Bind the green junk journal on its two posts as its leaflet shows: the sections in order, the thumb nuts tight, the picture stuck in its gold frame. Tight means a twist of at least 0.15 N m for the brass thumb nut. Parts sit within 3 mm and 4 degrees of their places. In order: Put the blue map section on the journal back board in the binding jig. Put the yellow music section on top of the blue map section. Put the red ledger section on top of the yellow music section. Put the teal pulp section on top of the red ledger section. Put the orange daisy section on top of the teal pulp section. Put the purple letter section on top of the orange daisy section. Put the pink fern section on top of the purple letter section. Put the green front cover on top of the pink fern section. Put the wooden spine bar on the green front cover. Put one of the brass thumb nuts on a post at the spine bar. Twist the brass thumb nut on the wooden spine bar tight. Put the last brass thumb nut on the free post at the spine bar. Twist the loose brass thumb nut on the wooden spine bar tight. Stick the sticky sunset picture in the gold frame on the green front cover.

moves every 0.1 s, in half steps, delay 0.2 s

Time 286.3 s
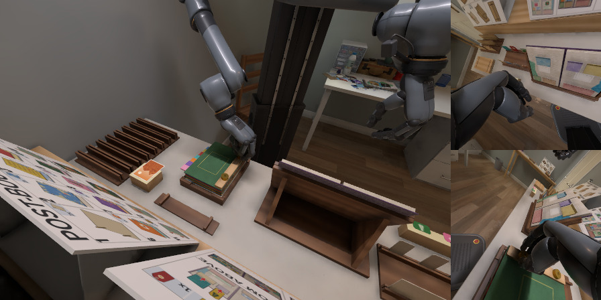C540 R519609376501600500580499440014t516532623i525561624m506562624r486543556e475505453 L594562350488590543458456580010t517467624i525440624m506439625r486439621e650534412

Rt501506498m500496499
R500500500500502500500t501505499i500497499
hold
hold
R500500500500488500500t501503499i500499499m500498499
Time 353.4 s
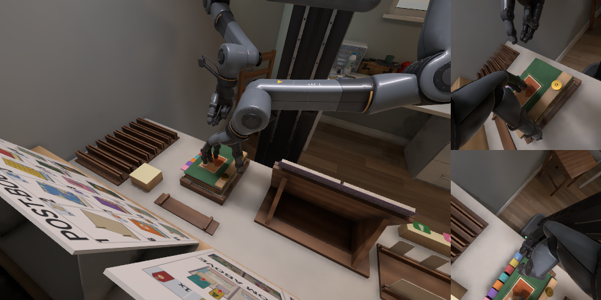C540 R493597404465576445528564572018t513519623i524555624m506553624r486543556e491514490 L506607361510598485573483434093t516508623i529398624m506398625r482398621e603530345

L503514500
L501510502
L501506502
hold
hold
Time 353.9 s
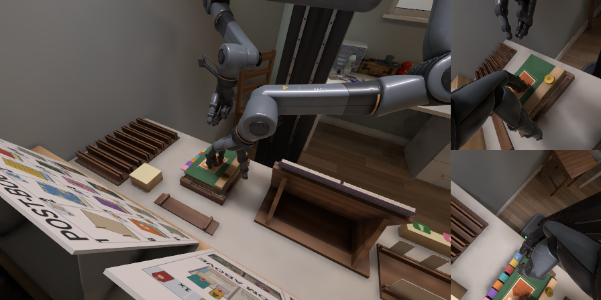C540 R493597404465576445528564572018t513519623i524555624m506553624r486543556e491514490 L510609358510598485573483434093t516508623i529398624m506399624r482398621e605530344

R499496506t504507501i501513501m500515501r500497510 L500502500
R500494516t504501501i502518501m500519501 L500496500m500498500
R499488530t503497500i502518500m500520500r500499508 L501486502
R498482541 L501476502m500499500
R499478552 L507460502
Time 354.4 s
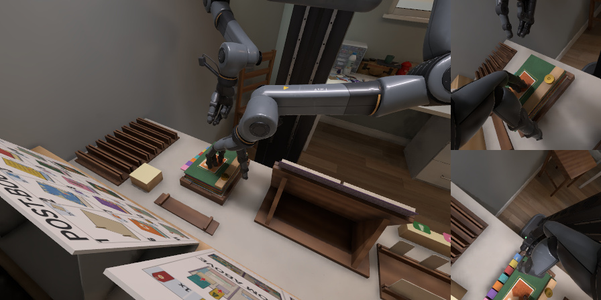C540 R493596405465576445528564572026t515523624i525565625m506564625r487540564e491513491 L510609358510598485573483434093t516508623i529398624m506398624r482398621e605530344

R502476558 L512444505m500501500
R499476552 L524436514
R499480543e499450527 L536436522
R500486531e504464520 L551442527
R502492522 L564448533
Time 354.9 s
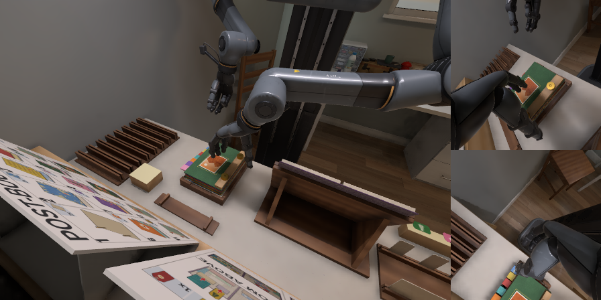C540 R493590419466576445528564572041t516518623i526575624m506576624r487540567e488499500 L513597360510598485573483434093t516508623i529398624m506398624r482398621e611528342

R502496512 L575454537
L579458538
R500500500 L571466535
L560474531
L543482524
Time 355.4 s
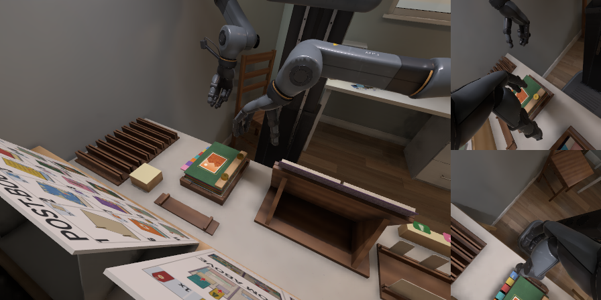C540 R493588424465576445528564572041t516518624i526575624m506576624r487540567e488493503 L528584368509598485573483434093t516508623i529398624m506398624r482398621e629524343

L527488514
L512494505
L504498502
hold
hold
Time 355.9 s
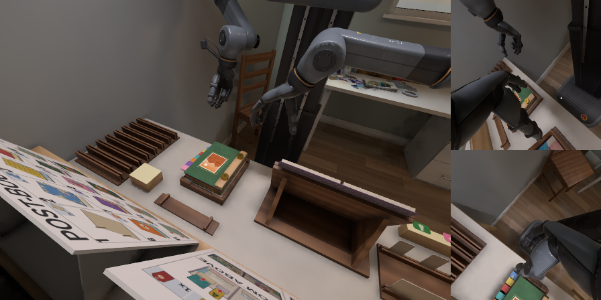C540 R493588424465576445528564572041t516518624i526575624m506576624r487540567e488493503 L541578375510598485573483434093t516508623i529398624m506398624r482398621e639521346

hold
hold
hold
hold
hold
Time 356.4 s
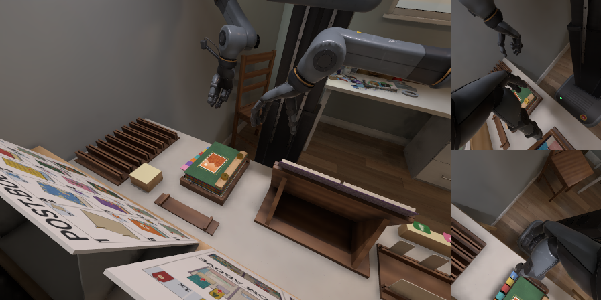C540 R493588424465576445528564572041t516518624i526575624m506576624r487540567e488493503 L541578375510598485573483434093t516508623i529398624m506398624r482398621e639521346

hold
hold
hold
hold
hold
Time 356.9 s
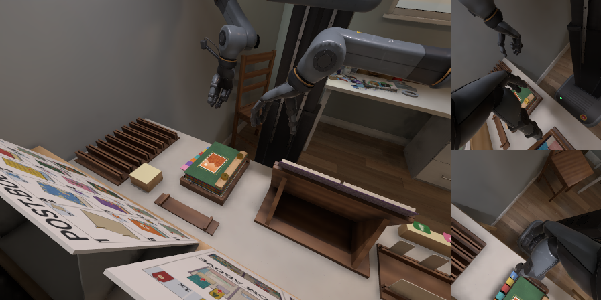C540 R493588424465576445528564572041t516518624i526575624m506576624r487540567e488493503 L541578375510598485573483434093t516508623i529398624m506398624r482398621e639521346

done
